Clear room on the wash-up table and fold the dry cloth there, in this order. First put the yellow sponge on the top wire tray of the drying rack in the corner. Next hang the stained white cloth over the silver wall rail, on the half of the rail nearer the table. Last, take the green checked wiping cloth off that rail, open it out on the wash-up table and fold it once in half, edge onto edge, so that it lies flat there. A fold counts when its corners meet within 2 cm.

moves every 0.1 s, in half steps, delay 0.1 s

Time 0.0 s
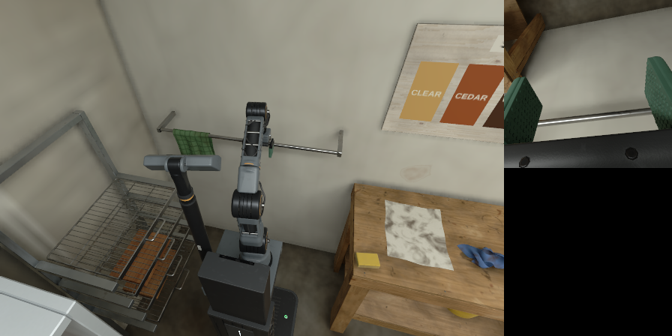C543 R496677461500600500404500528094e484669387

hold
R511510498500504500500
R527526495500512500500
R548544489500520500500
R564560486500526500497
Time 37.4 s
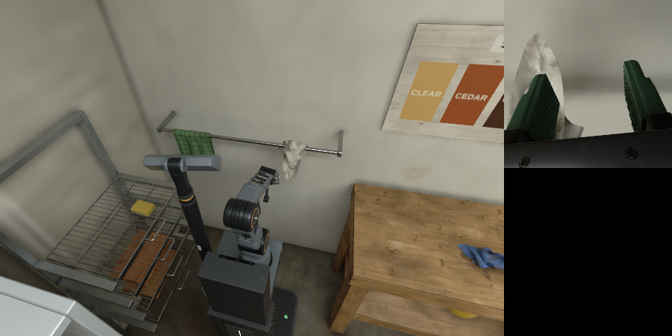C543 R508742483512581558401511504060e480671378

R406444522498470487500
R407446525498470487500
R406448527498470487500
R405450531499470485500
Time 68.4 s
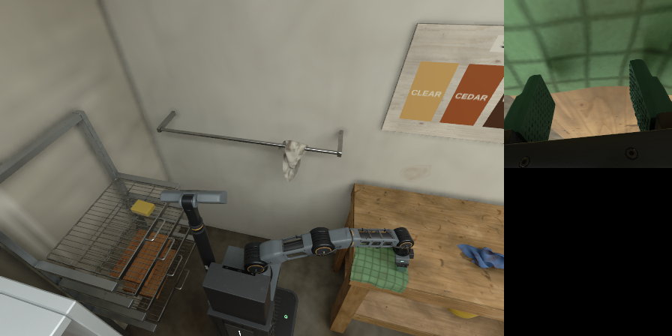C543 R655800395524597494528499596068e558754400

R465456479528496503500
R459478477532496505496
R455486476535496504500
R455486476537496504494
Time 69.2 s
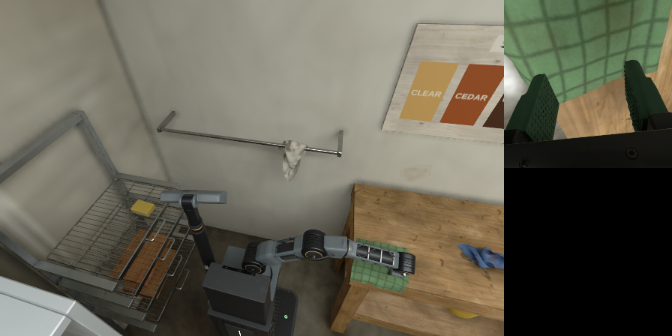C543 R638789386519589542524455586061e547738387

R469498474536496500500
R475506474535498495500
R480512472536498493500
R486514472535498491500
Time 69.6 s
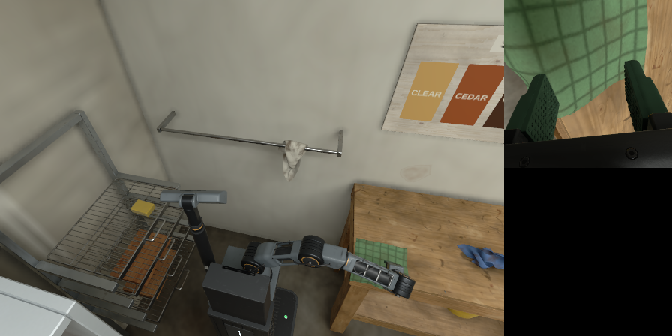C543 R631789380519574565521432571061e544736380

R488518473533500490500
R486518472533500490500
R487516470535500491500
R487518470535500491500
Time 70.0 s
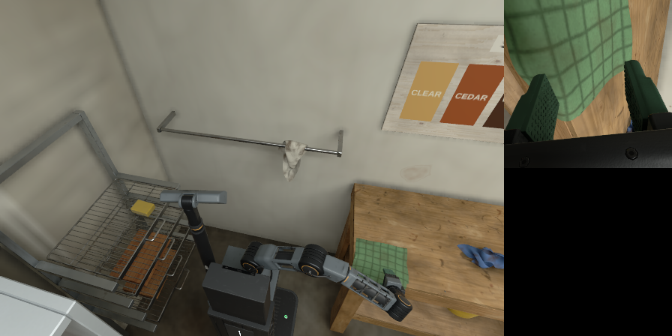C543 R628793374524553581515415551061e544740372

R486516472533500490500
R488514475530500491500
R493510478525500494500
R494508485516498495500
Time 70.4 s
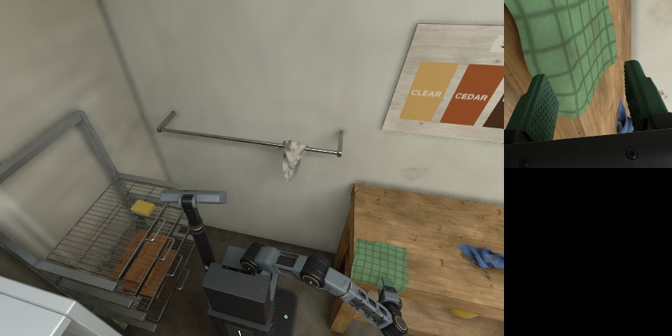C543 R625796368527531591509405529061e545748365

R496504492510500497500
R498502499
R499500502500500500500
hold
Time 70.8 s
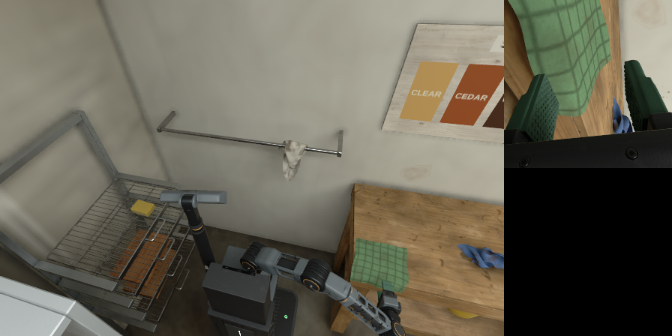C543 R625797366528524593507403523061e546751363

R500500500
hold
R500506500504500499500
R499516502511500498500
R497530503519500494497
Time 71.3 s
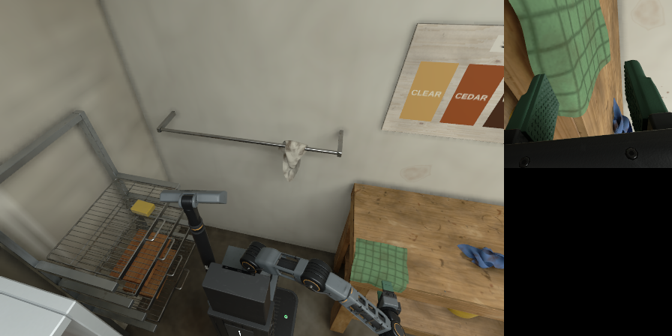C543 R625798366528522594507402521061e546751363

R497540503529500491500
R497546503533500490500
R495548502536500489500
R497542508533500490500
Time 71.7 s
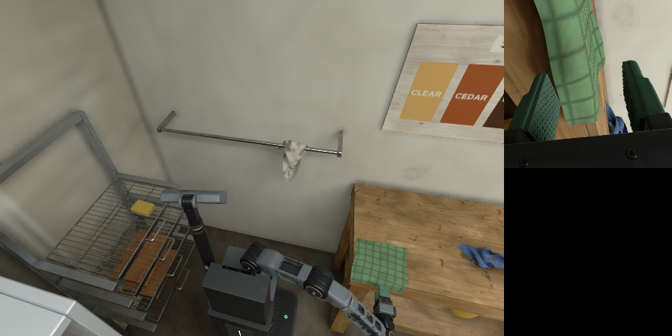C543 R624806367528500596500400500058e549761360

R502530520528500493500
R507514530522500493500
R509500535516500495500
R507488528507500498491
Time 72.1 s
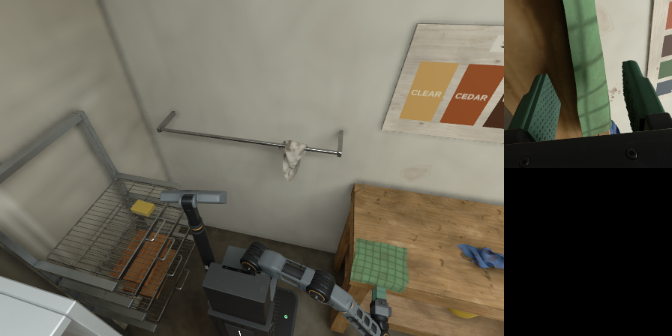C543 R625812372528479594494402480058e552771361

R503480516497500501500
R501478504493500502486
R500480500490500503500
R500486500490500503492
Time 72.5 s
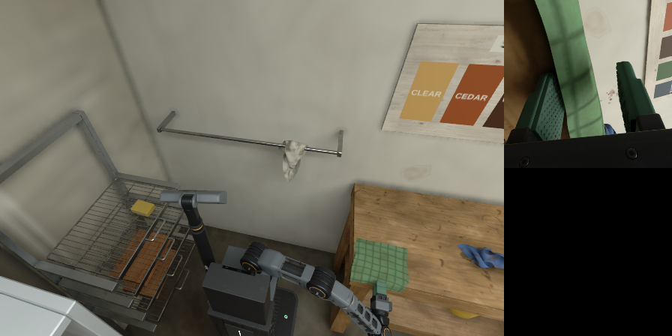C543 R626808375528481594494402481045e553768363

R499492502490500503500
R501498503490500503500
R501500504492500504500
R502500505493500502496
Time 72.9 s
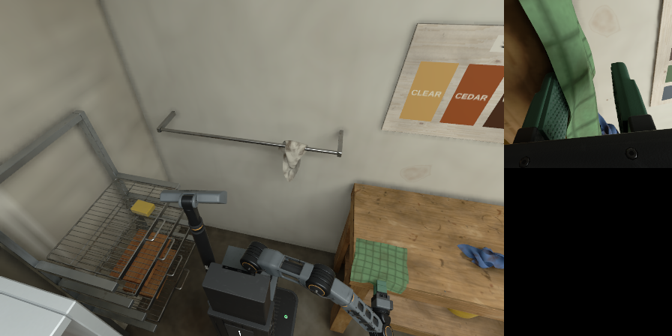C543 R626806375528488595497401488041e552763363

R502500505491500501500
R501500504490500503497
R501500503490500503500
R501502503
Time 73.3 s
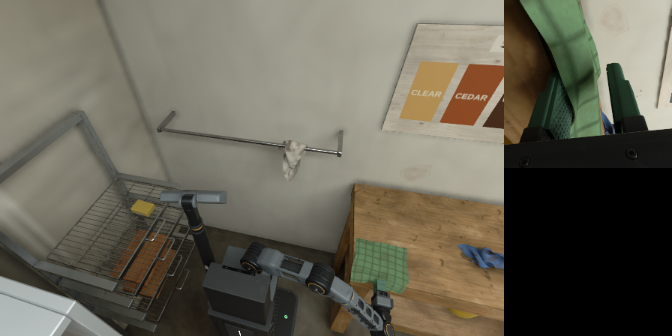C543 R626806376528495596499400495034e551761364

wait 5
R500500500500500500466
hold
hold
hold
hold
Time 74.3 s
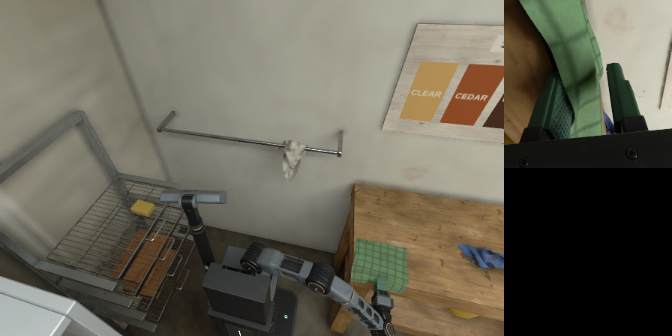C543 R626807377528496596499400496034e551761364

hold
hold
hold
hold
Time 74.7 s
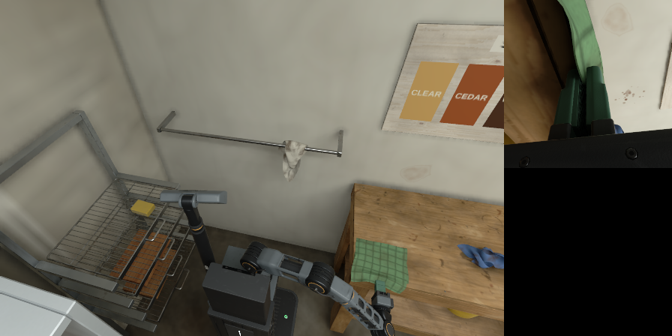C543 R626807377528496596499400496002e551761364

hold
hold
hold
R500496500497500501500
R501488504492500504500
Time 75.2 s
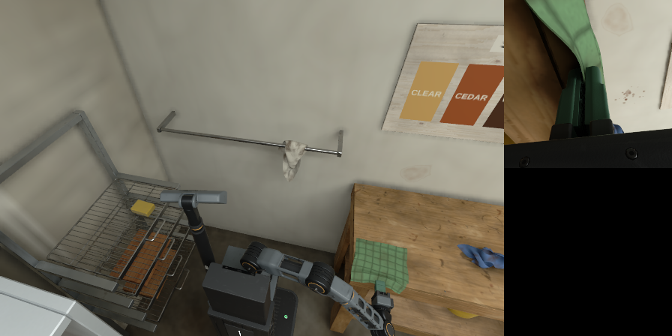C543 R626807377528496596499400496002e551761364

R502478507486500504500
R501472509482500504500
R502468511479500505500
R503468516477500507500
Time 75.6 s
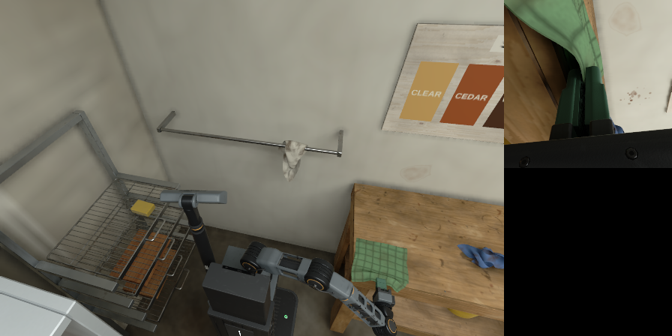C543 R626803378528506596502400506002e549755366

R508468520477500507500
R512472532476500509500
R519476544474500508500
R523478557474500508500
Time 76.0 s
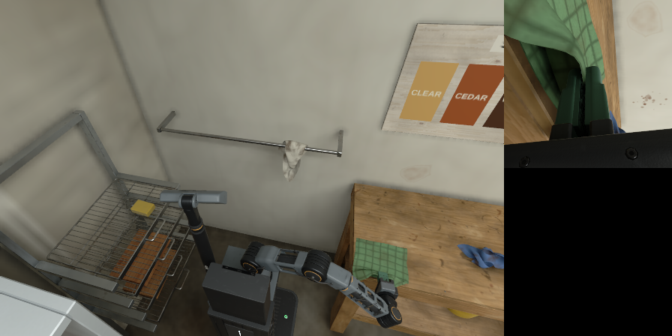C543 R628796382527524593507403523002e547746371

R525480563475500506500
R527484569477500505500
R528488573482500504500
R528494577488500504500
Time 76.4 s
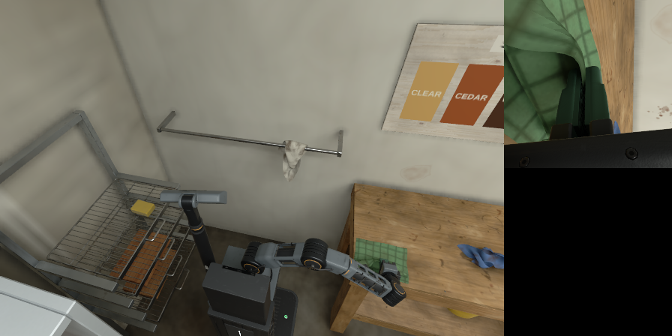C543 R634792396526542587512409540002e546740380

R528496579492500504500
R527498581493500502500
R527500581
R528502579496500501500
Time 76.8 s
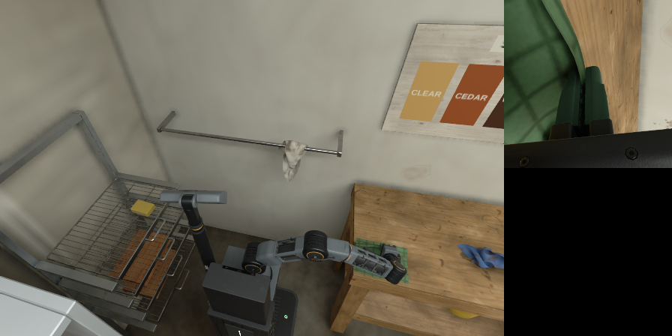C543 R640791413524549584514413547002e549739388

R528502579494502500500
R526502579494502500500
R525504576494502498500
R525510574495504496500
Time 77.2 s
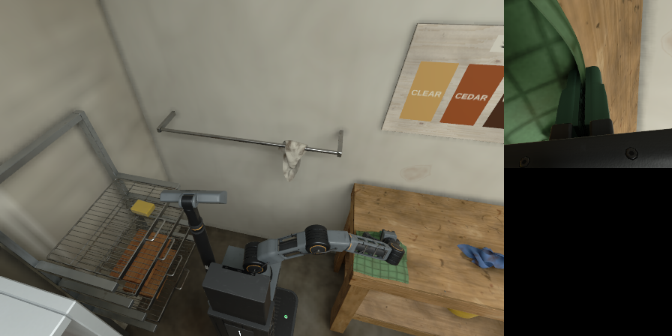C543 R646791431524553582514415551002e552742396

R523512574493504496500
R520514570494504494500
R521514569494506494500
R521516569492506493500
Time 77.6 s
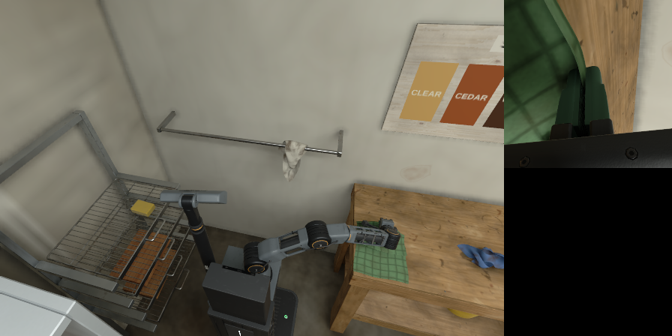C543 R651794447528555578513417554002e554746404

R521516569492506491500
R519516568494506492500
R518514565494504492500
R516514558494504494500
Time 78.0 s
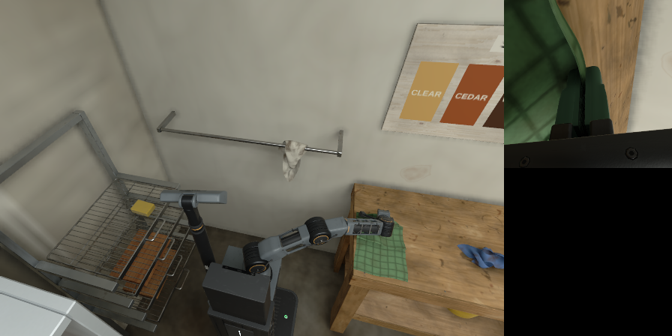C543 R656797462534558574511419558002e556751412

R514512545495504496500
R509504524497502497500
hold
R498498499
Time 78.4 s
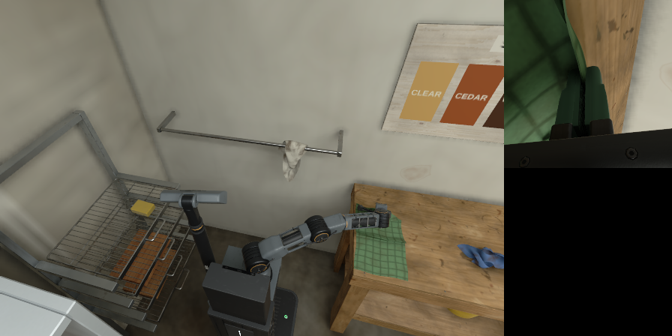C543 R659800472538559571509421560002e558757418

R498500499
hold
hold
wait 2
R493494478503498503500
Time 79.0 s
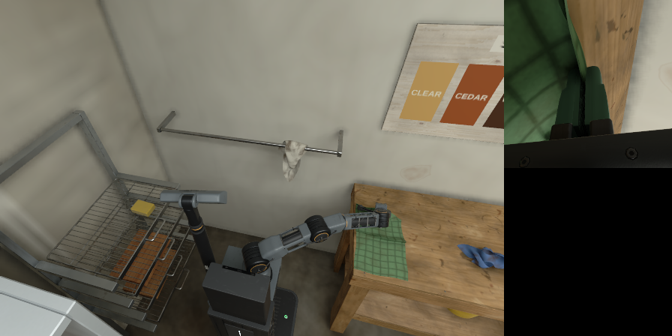C543 R658800472538559571509421560002e557756418

R483488456507496504500
R480484442509494505500
R477488437508494507500
R477492433508494507500
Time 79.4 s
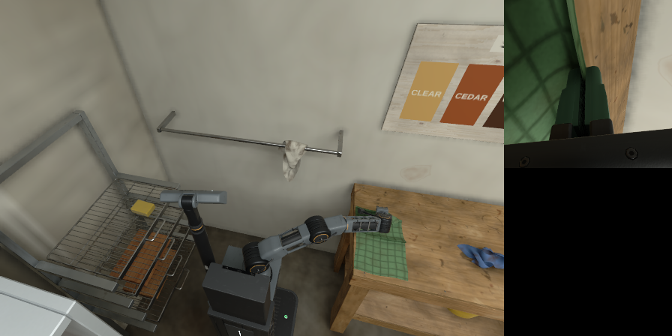C543 R656798464535557575510418557002e556751413

R476494428506496506500
R477498425502496505500
R478500423502496505500
R477502420
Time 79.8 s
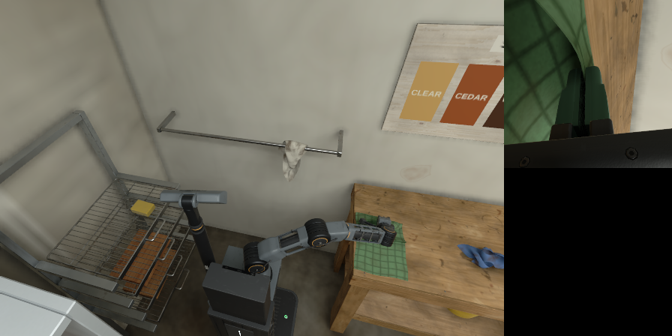C543 R650796448530554578512416553002e554745405

R476502422501498504500
R476502422501498504500
R478502423502496505500
R478502423502496505500
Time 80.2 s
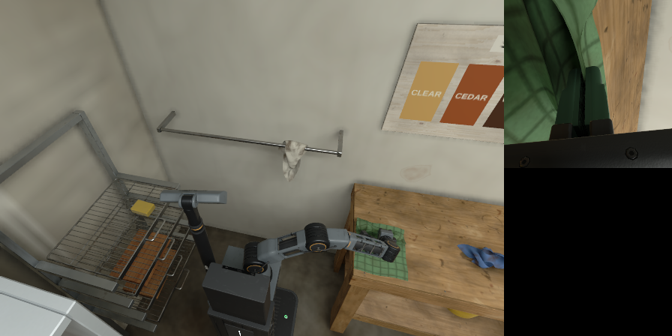C543 R645796431527554580513416552002e551741397

R479504425503498503500
R481506432504498501500
R484510437504498499500
R483512444506500500500
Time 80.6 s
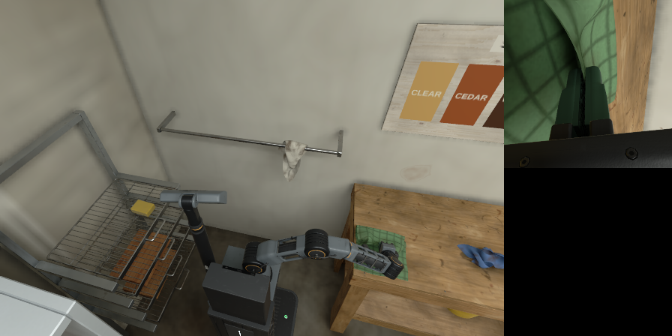C543 R641797415524552582514415550002e550741389

R484512448509500499500
R487512453507500498500
R490512461507500498500
R493506478
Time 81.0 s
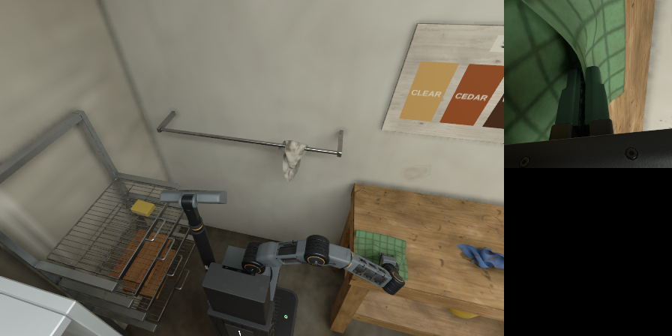C543 R637800403525547584513412546002e550742383

R498502493
R500500500
hold
hold
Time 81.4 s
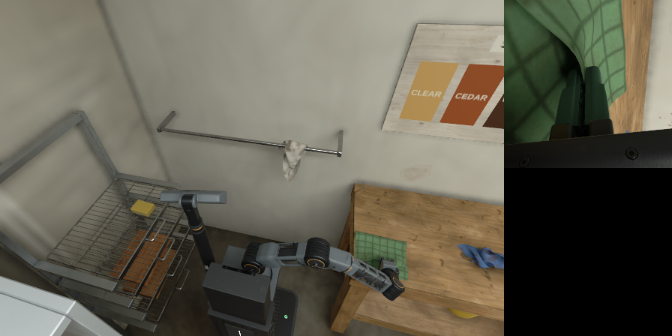C543 R636801400525546585513411544002e550743381

R497502490504500499500
R494504481507500498500
R493504477509500499500
R495506479509500499500
R495506477510500497500
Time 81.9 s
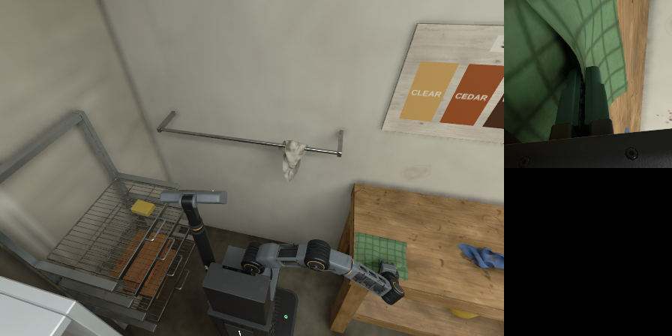C543 R635801397525542587512409540002e550744379

R493504477508500496500
R493504478508500496500
R493506478509500499500
R493506477509500499500
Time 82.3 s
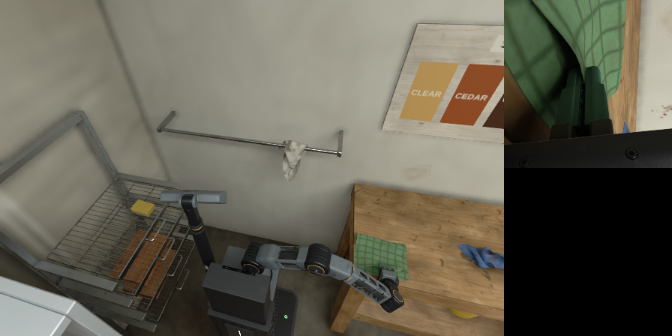C543 R634802392526536590510407535002e550747376

R494504481507500498500
R498502489
hold
hold
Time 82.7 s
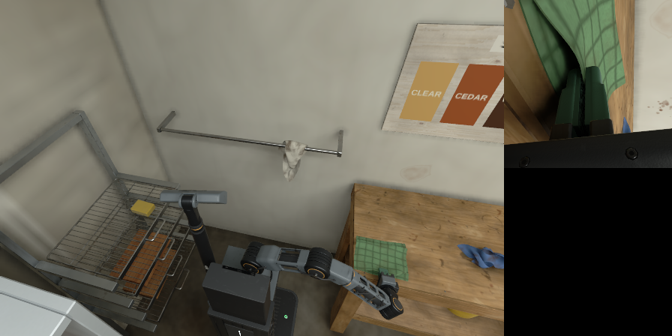C543 R633804388527531591509405530002e550749373

hold
R500494500500500500518
R500490500
R500492500
hold
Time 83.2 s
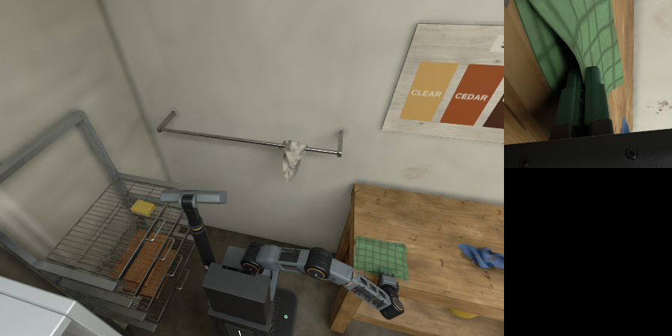C543 R633802388527532591509405530002e550748373

hold
hold
hold
hold
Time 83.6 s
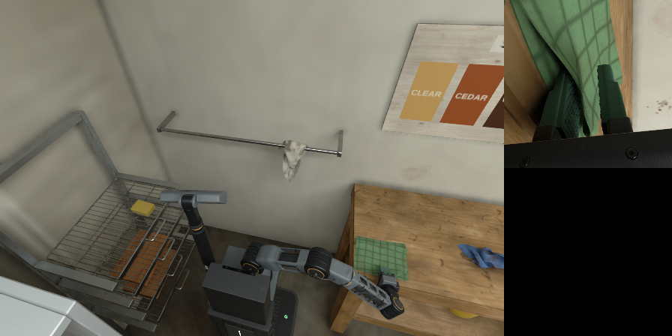C543 R633802388527532591509405530020e550748373

hold
R493496483
R488494466500500500504
R486490455
R481488456497500501513
R473480463486500504500
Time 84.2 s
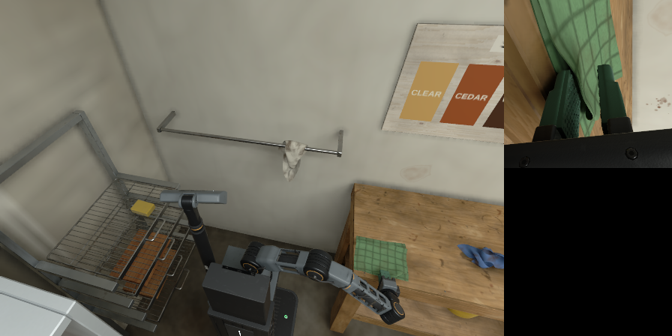C543 R631801382527531591509405530020e549748371

R462470474475500506523
R458464488470500509500
R455464495467500510514
R456464498464500511500
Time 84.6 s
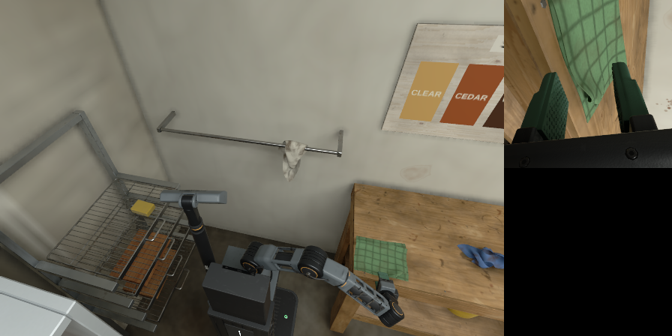C543 R623795376525546585513411544043e542739371

R456462500464500511510
R456462500464500511500
R457464502466498512509
R459464514466498512500
